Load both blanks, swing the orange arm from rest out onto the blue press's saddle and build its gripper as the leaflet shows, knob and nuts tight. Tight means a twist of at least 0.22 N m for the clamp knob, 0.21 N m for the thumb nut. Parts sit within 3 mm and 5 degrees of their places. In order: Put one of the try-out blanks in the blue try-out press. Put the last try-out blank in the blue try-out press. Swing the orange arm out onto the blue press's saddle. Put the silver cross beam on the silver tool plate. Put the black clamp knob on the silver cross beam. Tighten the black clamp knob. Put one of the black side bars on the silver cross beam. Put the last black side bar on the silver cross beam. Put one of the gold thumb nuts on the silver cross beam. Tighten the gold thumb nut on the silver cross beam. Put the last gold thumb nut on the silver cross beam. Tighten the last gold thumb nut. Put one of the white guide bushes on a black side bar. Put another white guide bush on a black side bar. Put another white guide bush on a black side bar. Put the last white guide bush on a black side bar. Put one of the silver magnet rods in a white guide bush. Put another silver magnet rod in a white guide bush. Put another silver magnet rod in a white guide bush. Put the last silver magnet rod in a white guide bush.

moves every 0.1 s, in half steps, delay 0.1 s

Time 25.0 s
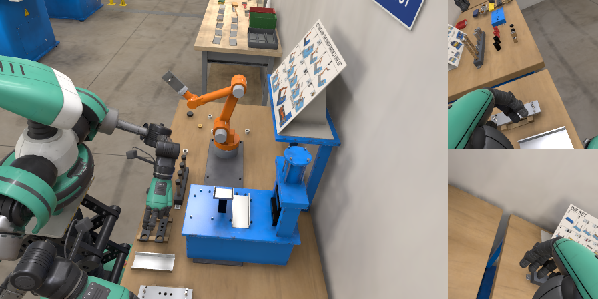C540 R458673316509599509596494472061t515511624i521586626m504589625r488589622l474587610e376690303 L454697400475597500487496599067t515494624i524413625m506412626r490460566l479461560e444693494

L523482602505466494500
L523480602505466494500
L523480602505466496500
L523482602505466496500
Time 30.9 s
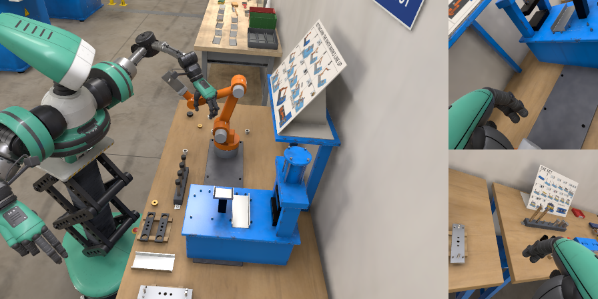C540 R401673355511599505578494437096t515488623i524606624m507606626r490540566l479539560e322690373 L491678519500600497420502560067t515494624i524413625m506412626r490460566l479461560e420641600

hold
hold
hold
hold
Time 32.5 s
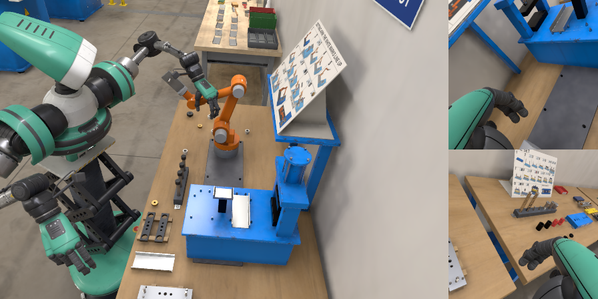C540 R422689356520598506553494415070t515505624i524590626m507590626r490540566l479539560e322682372 L492678518500600497421502561067t515494624i524413625m506412626r490460566l479461560e422641602

R561574542506536488500t500506500i500499500m500501500r500500499e560540498
R555576554506536488500t500501500m500498500e570568511
R547576564506536491500t500503500i500499500m500498500
R542576571506534491500t500498500m500498500
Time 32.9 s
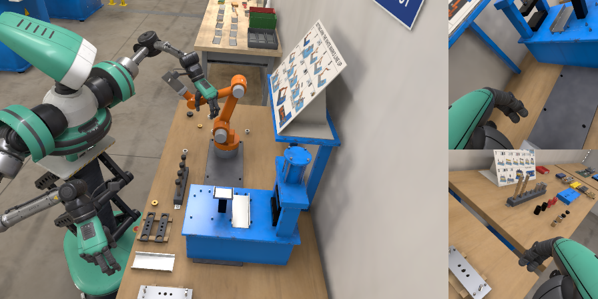C540 R435705366529596504528495404065t515508624i524589626m507589626r490540566l479539560e333688371 L492678518500600497421502561067t515494624i524413625m506412626r490460566l479461560e422641602

R539576573506534491500t500498500
R538576572506534491500
R534576567506532491500
R524570547504522495500
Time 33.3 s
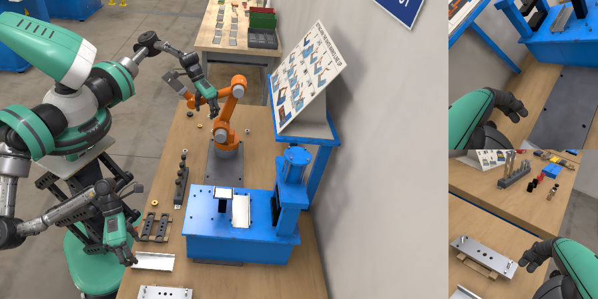C540 R444722382536593499502498400066t515507624i523587626m507587626r490540566l479539560e348704380 L492678518500600497421502561067t515494624i524413625m506412626r490460566l479461560e422640602

R513560525503510498500e511522522
R504534509502504499500
R498512501
hold
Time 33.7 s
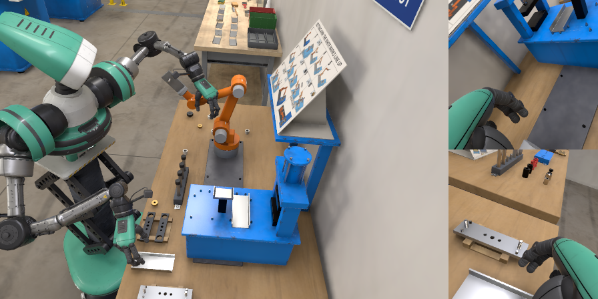C540 R447732387537593498494500400066t515507624i523587626m507587626r490540566l479539560e352710386 L492678518500600497421502561067t515494624i524413625m506412626r490460566l479461560e422641602

R500498500
hold
hold
R498524501
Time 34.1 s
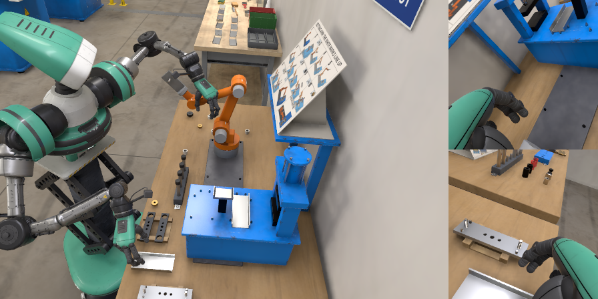C540 R447732387537593498494500400066t515507624i523587626m507587626r490540566l479539560e352710386 L492678518500600497421502561067t515494624i524413625m506412626r490460566l479461560e422640602

R498550504
R496560505
R498554504
R500546503
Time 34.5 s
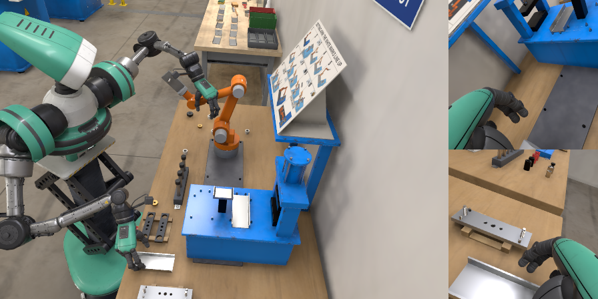C540 R446742388537593498494500400066t515507624i523587626m507587626r490540566l479539560e350712387 L492678518500600497421502561067t515494624i524413625m506412626r490460566l479461560e422640602

R500534500e493502500
R500518500
hold
hold
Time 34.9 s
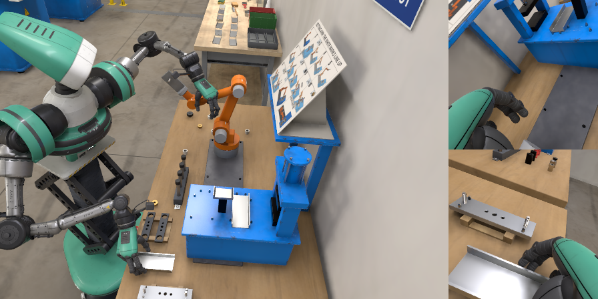C540 R446748388537593498494500400066t515507624i523587626m507587626r490540566l479539560e349713388 L492678518500600497421502561067t515494624i524413625m506412626r490460566l479461560e422641602

hold
R497500500t500505500i500496500m500494500
R497504500499500498500t500511500i500490500m500489500
Rt500511500i500489500m500488500
Rt500499500i500497500m500499500
Rt501515498i499496499m499494498r500500499l500500499
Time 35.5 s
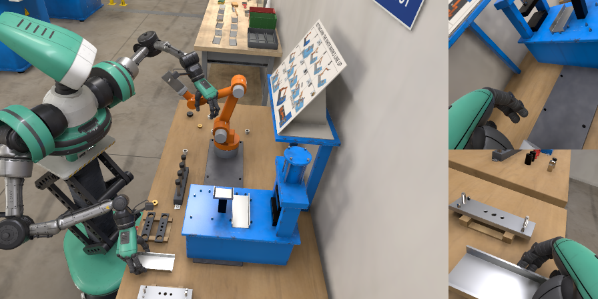C540 R446749387538592497494499400056t515511625i524582626m507582626r490540566l479539560e348713388 L492678518500600497421502561067t515494624i524413625m506412626r490460566l479461560e422641602

Rt502531494i499489498m499487496r500500497l501500497
Rt503542489i499482497m499481494
Rt503539490r500500497l501501497
R500496500t503541488i498479497m500478494r500500497l501500498
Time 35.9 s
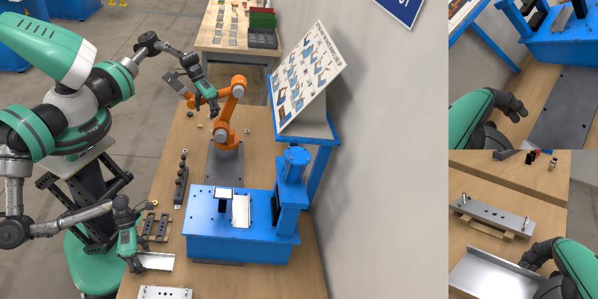C540 R446749388538593497494500400054t515513624i524582625m506582625r490540563l479539557e348713388 L492678518500600497421502561067t515494624i524413625m506412626r490460566l479461560e422641602

R500486500l500500498
R500456500502498499500r500500497l500500498
R498424501502496499500
R493408510499486498500m499478494r500501497l500501498
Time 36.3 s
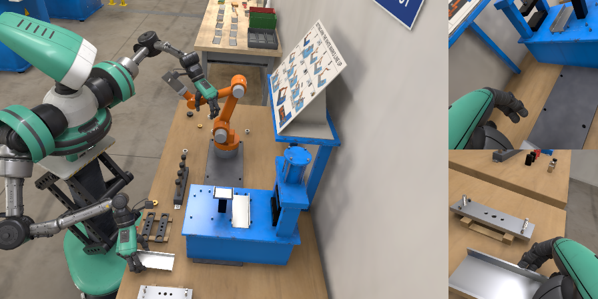C540 R446745388538593498495500400054t515513624i523581626m507581625r490540560l479540555e348712388 L492678518500600497421501561067t515494624i524413625m506412626r490460566l479461560e422641602

R487406519499474498500e488468469
R485412523502466499500e480464465
R483420525502462499500r500501498l500501498e476464471
R485424523503462498500e477468472
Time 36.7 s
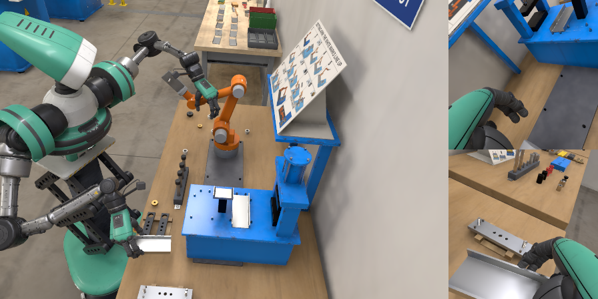C540 R444726391538592505512500401054t515513624i523581626m506581625r490541558l478541553e347706382 L492678518500600497421502561067t515494624i524413625m506412626r490460566l479461560e422640602

R490424520502462496500e481466474
R498428514502462496500r499502499e486466478
R508430507502464499500
R519436496502464499500
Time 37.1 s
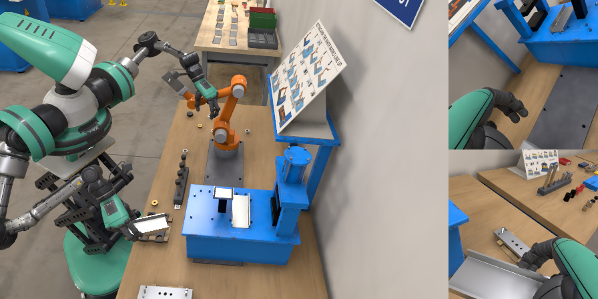C540 R442710396537592517539501408054t515513624i523581626m506581625r490542556l478542551e343699377 L492678518500600497421502561067t515494624i524413625m506412626r490460566l479461560e422641602

R529440486502462496500
R541444478502462496500
R550448471502464496500
R556450471502464496500
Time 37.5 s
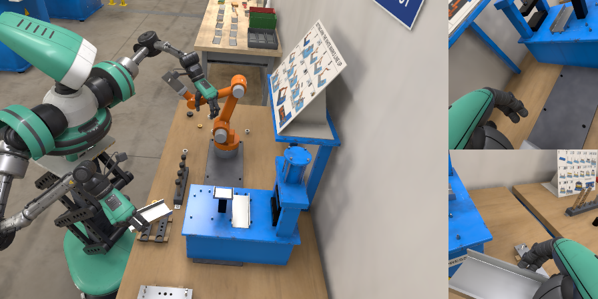C540 R448697394531591528563502423054t515513624i523581626m506581625r490543556l478542551e346695374 L492678518500600497421502561067t515494624i524413625m506412626r490460566l479461560e422641602

R559452476503464498500
R564456485503464498500
R567460493502464496500
R568464502502464496500
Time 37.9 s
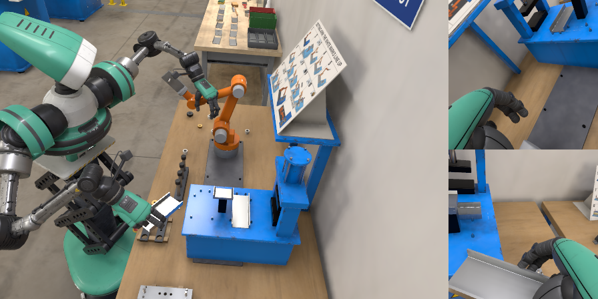C540 R460687390523590537582503443054t515513624i523581626m506581625r490543556l478542551e359691374 L492678518500600497421502561067t515494624i524413625m506412626r490460566l479461560e422641602

R572464510502464496500
R573466516502466496500
R575468522500466497500
R575470524500464497500
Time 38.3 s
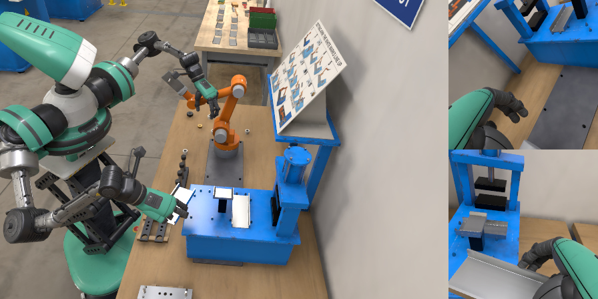C540 R473681391514589543594502465054t515513624i523581626m506581625r490543556l478542551e376686377 L492678518500600497421502561067t515494624i524413625m506412626r490460566l479461560e422640602

R569476523502466496500
R550504518502476499500
R527528510502486499500
R511526505
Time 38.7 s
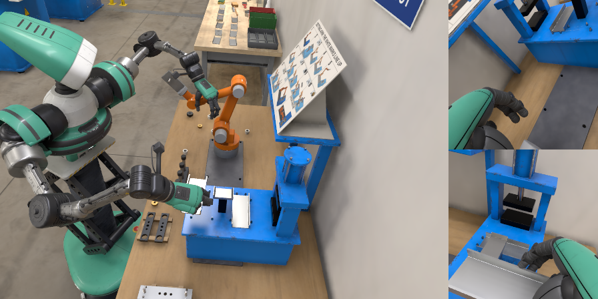C540 R489676396503589546600500492054t515513624i523581626m506581625r490543556l478542551e391677384 L492678518500600497421501561067t515494624i524413625m506412626r490460566l479461560e422640602

hold
hold
hold
R503522515
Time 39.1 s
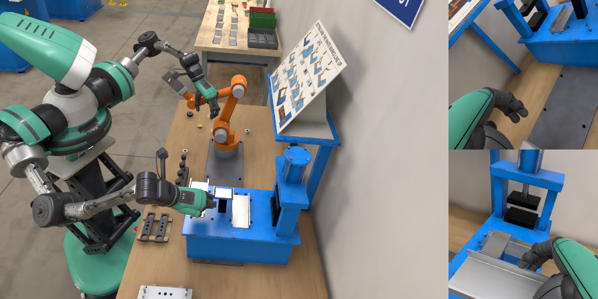C540 R490680397503588547600500495054t515513624i523581626m506581625r490543556l478542551e392679385 L492678518500600497421501561067t515494624i524413625m506412626r490460566l479461560e422641602

R507550527
R510566535
R512564536
R512560533
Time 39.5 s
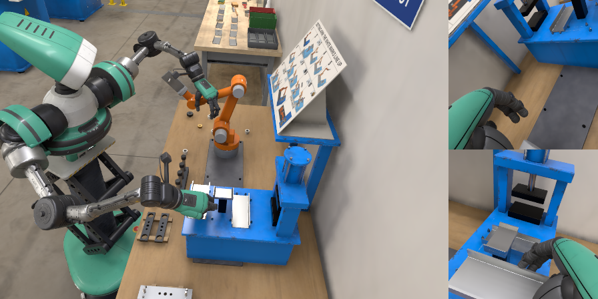C540 R491687401503588547600500494054t515513624i523581626m506581625r490543556l478542551e391684387 L492678518500600497421501561067t515494624i524413625m506412626r490460566l479461560e422641602

R513552528
R509542518
R504532509
R502524503
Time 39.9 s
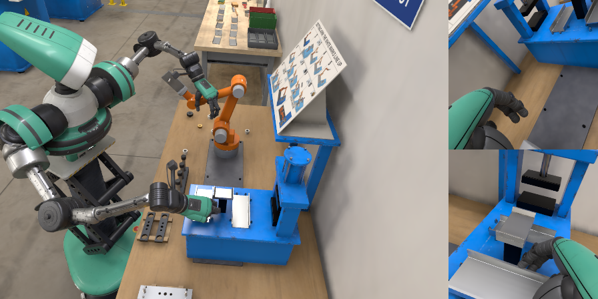C540 R494701408503588547600500495054t515513624i523581626m506581625r490543556l478542551e391690390 L492678518500600497421501561067t515494624i524413625m506412626r490460566l479461560e422641602

R500518500
R498508501
hold
hold
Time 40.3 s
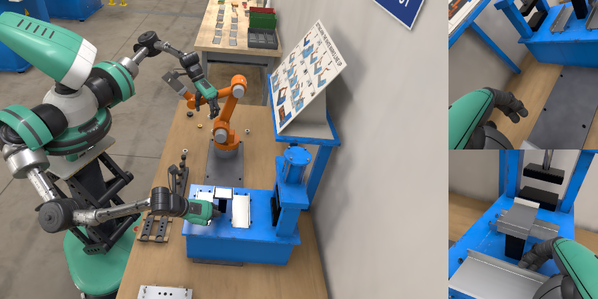C540 R495705408503588547600500494054t515513624i523582626m506582625r490543556l478542551e390692390 L492678518500600497421502561067t515494624i524413625m506412626r490460566l479461560e422641602

R499502498
hold
Lt500502500i499497500m499505498
Lt500507501i496491501m498520490
Lt500514500i494486500m499539470
Lt500515499i493486498m501537456
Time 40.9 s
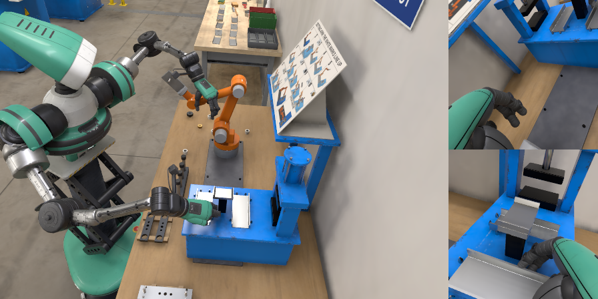C540 R495705408503588547600500495054t515513624i523582626m506582625r490543556l478542551e390692390 L492678518500600497421502561068t515499625i521406626m505426619r490460566l479461560e422641602

Lt500511498m502521461
hold
hold
hold
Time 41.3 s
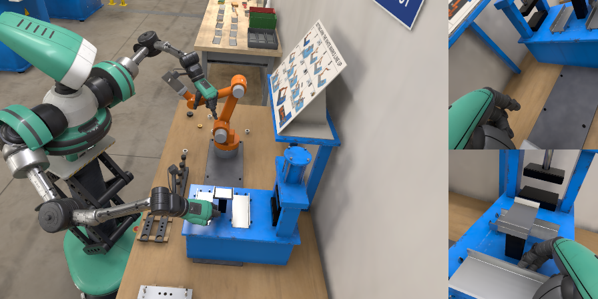C540 R495705408503588547600500495054t515513624i523582626m506582625r490543556l478542551e390692390 L492678518500600497421502561072t515512623i516395624m506456575r490460566l479461560e422641602

R498500501t502531493i499484498m499483497
Rt500511499i500495500m500494499
R501498502t500499500i500501500m500501500
Rt500499500i500501500
Rt500499500i500502500m500502500
Rt500499500i500502500m500502500
Rt500495500i500505500m500506500r500499501l500499501
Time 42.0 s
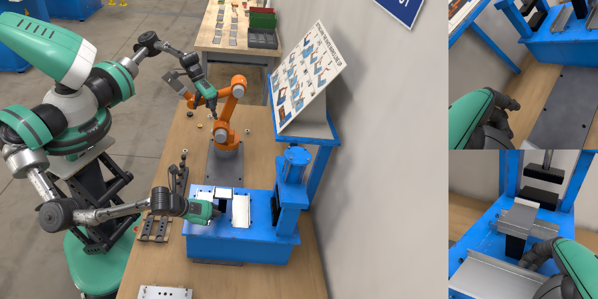C540 R495705408503588547600500494059t515510625i523584626m506584625r490543556l478542551e390692390 L492678518500600497421502561073t515513623i515395624m506456575r490460566l479461560e422641602

Rt501493500i500505500r500499502
R499496498t500496500i500503500m500503500r500498506l501498505
R498488494t500499500i500499500m500499500r500499504l501499504
R496466481t500502500m500498500r501497504
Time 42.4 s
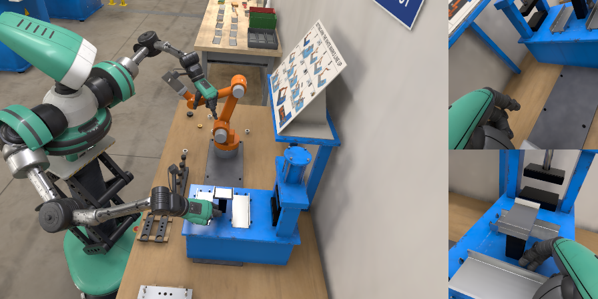C540 R495705408503588547600500494070t515504625i523589626m506589625r490542558l478540553e390692390 L492678518500600497421502561073t515513623i515395624m506456575r490460566l479461560e422641602

R495442469r500499505l501499503
R489420458
R481410454t500501500l501499503
R470410452496502501500l500500502
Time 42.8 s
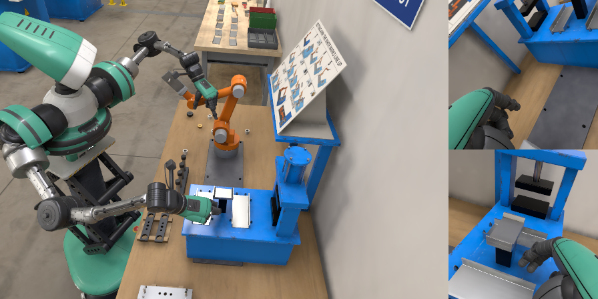C540 R494693402503588547600500494066t515506625i523587626m506587625r490540564l479539557e392686388 L492678518500600497421502561073t515513623i515395624m506456575r490460566l479461560e422641602

R456420458491504502500r500500501e482460469
R430448472485506503500
R403476487478508504500
R391492493474510505500
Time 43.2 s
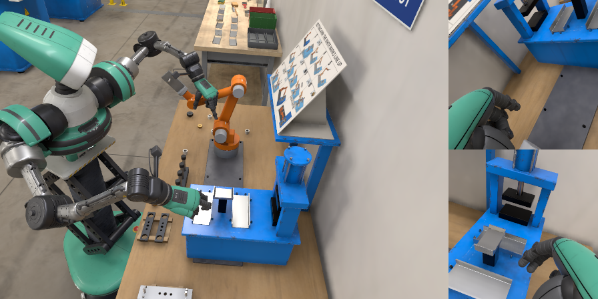C540 R484677393503591541600500491066t515506625i523587626m506587625r490540566l479539559e387679381 L492678518500600497421502561073t515513623i515395624m506456575r490460566l479461560e422640602

R391494493475512506500
R391496493475510506500
R392496495473510507500
R392496495473510507500
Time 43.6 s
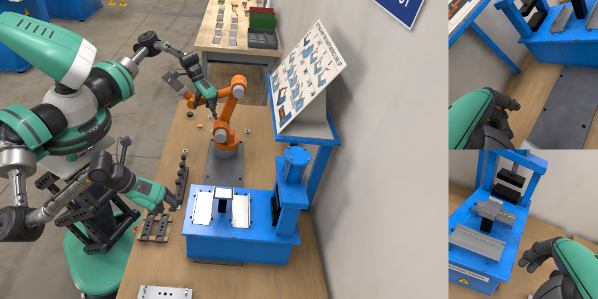C540 R460676391504598522598500483066t515506625i523587626m506587625r490540566l479539559e369682373 L492678518500600497421502561073t515513623i515395624m506456575r490460566l479461560e422640602

R396496494475510506500
R415498496480508507500
R439498498486504505500
R467500499492502503500
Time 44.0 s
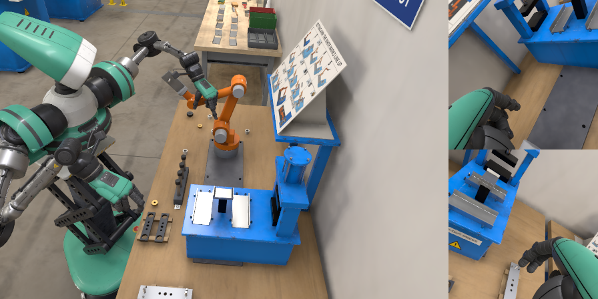C540 R441675389502600505597499476066t515506625i523587626m506587625r490540566l479539559e353679368 L492678518500600497421502561073t515513623i515395624m506456575r490460566l479461560e422640602

R490500500
hold
hold
R500498500
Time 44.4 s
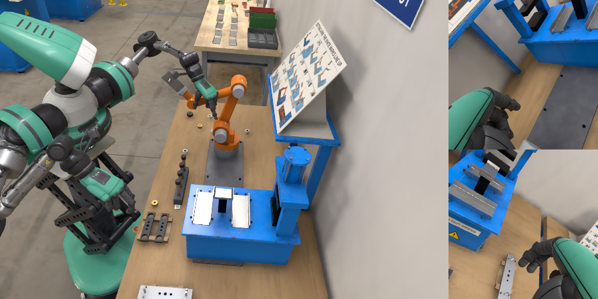C540 R435675388501600500597499474066t515506625i523587626m506587625r490540566l479539559e349678367 L492678518500600497421502561073t515513623i515395624m506456575r490460566l479461560e422640602

R498490501e500488500 L498490501e501498502
R498478501e497478502 L498476501e502492503
R498464501e496466505 L498464501e505482504
R498454501e498458507 L498456501e507478502
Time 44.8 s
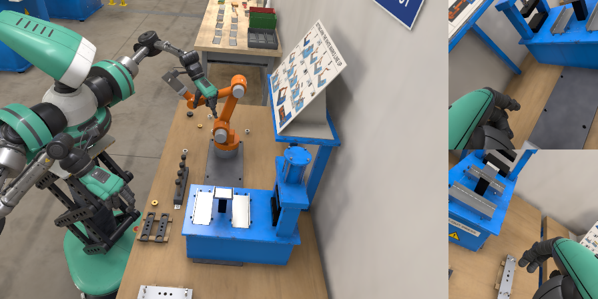C540 R435673388500600500597500474066t515506625i523587626m506587625r490540566l479539559e349676367 L492675518500600497421502561073t515513623i515395624m506456575r490460566l479461560e422640602

R497446500e502454506 L498446501e510480503
R499448498e502456506 L499448498e510482500
R500456500e499458506 L500458500e507480500
R503462500e496460505 L500462500500500500500e506478501
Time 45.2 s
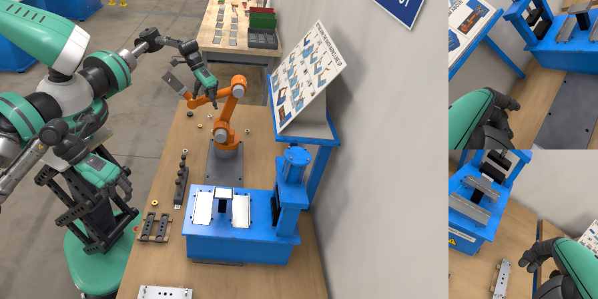C540 R434661388501600500597499474066t515506625i523587626m506587625r490540566l479539559e349666369 L491664519500600497421502561073t515513623i515395624m506456575r490460566l479461560e424635603

R502460499e499458506 L502458499e507480500
R500458500e498460504 L500458500e509480498
R498464501e496462505 L500464500e506476498
R500462500e496462505 L500462500e506474498
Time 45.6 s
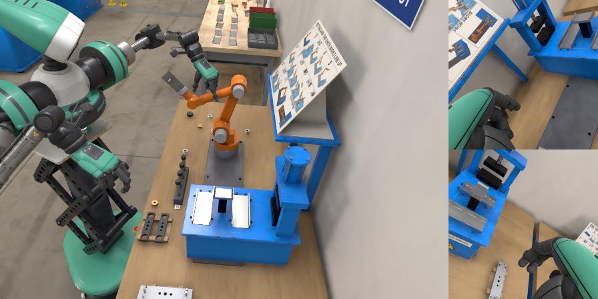C540 R434652388500600500597500474066t515506625i523587626m506587625r490540566l479539559e349657370 L491655519500600497421502561073t515513623i515395624m506456575r490460566l479461560e426631603

R502458499e498458504 L502458499e508474497
R502460499e498458504 L502460499e508474497
R500462500e498462504 L500464500e505474496
R500468500e498466504 L500466500e502470499
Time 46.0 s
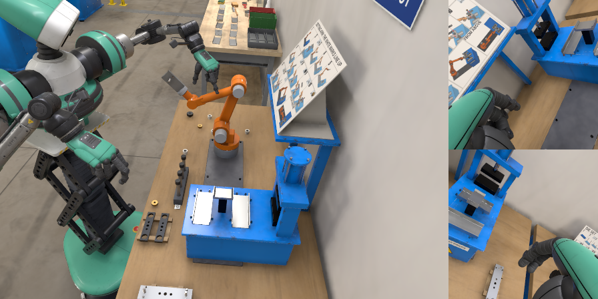C540 R434644388500600500597500474066t515506625i523587626m506587625r490540566l479539559e349648371 L491647518500600497421502561073t515513623i515395624m506456575r490460566l479461560e427625602

R500478500e494472505 L500478500e497462502
Re495486504 Le496472501
R500498500
hold
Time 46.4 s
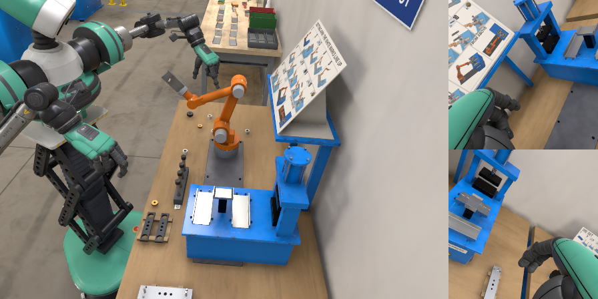C540 R435639388500600500597500474066t515506625i523587626m506587625r490540566l479539559e348643372 L492641518500600497421502561073t515513623i515395624m506456575r490460566l479461560e427618602

hold
hold
L481498511502512506500t500492502i499502501e475458511
L461498524503522510500t500487502i499508502e450424519
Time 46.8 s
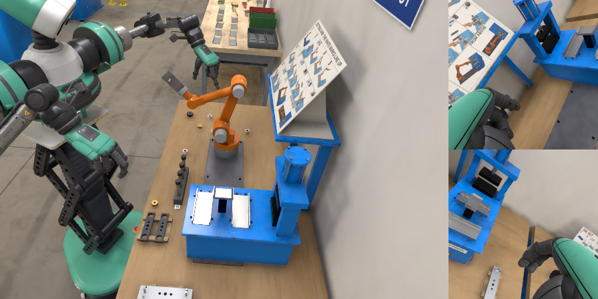C540 R435639388500600500597500474066t515506625i523587626m506587625r490540566l479539559e348643372 L492642518500600497421502561073t515513623i515395624m506456575r490460566l479461560e427618602

L448494533503528510500t500484501i500511501
L443492537501530512500t500488500i500513501
L442496535502532516500t500491500i500511500
L443498534502534516500t500496500i500504500
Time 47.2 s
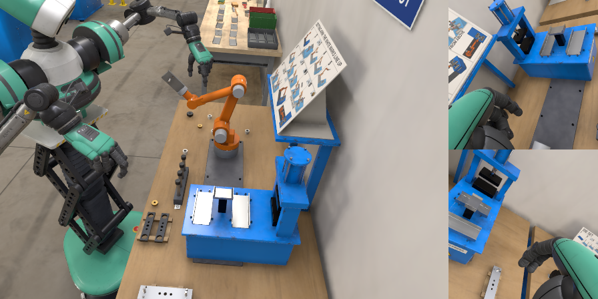C540 R434639388500600500597500474066t515506625i523587626m506587625r490540566l479539559e348643372 L481642525492600500434495575050t515496625i515407626m506456575r490460566l479461560e415604606

L442494530503534515500i500504500
L439490522503534515500t500497500i500501500m500500499
L436484515503534515500t501488499i501510500m500500497r500500498l500500498
L437482509503534515500t500501500i500500499m500501500r500500501l500501500
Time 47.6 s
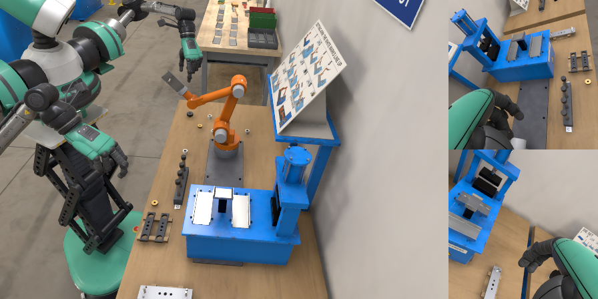C540 R435639388500600500597500474066t515506625i523587626m506587625r490540566l479539559e348643372 L468641531482598505456487589043t515492625i515413626m506456575r490460566l479461560e408602608

L450488507505534516500t500492499i500510499m500500499r500500499l500500499
L470500507505534516500t500506500i500497500m500500501r500500501l500500501
L495516511503534518500t500504500
L517532513502532516500
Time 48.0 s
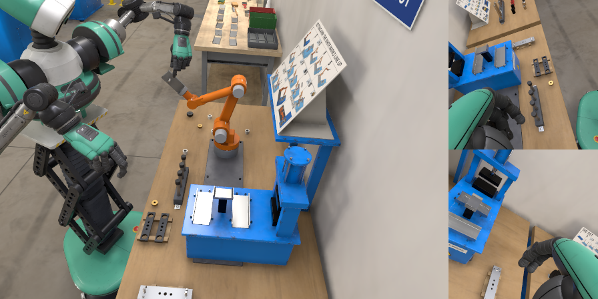C540 R434639388500600500597499474066t515506625i523587626m506587625r490540566l479539559e348643372 L457639533474596514481481596033t515486624i515420625m506456573r490460565l478461559e410604608

L533542515503532515500i500498500
L545546517505534514500
L547548517505534514500
L545550517504532512500
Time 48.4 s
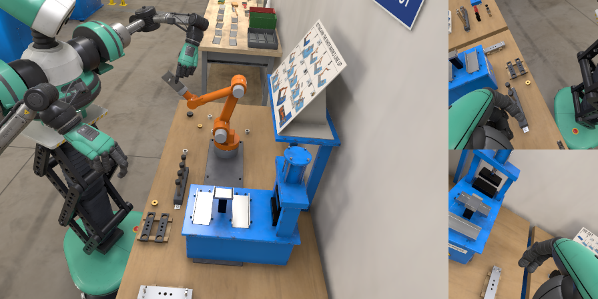C540 R435639388500600500597499474066t515506625i523587626m506587625r490540566l479539559e348643372 L463647537468592523507479597041t515491624i515415625m506456574r490460566l478461560e424615604

L527550517503524510500
L510546517502514506500
L501528512503508500500
hold
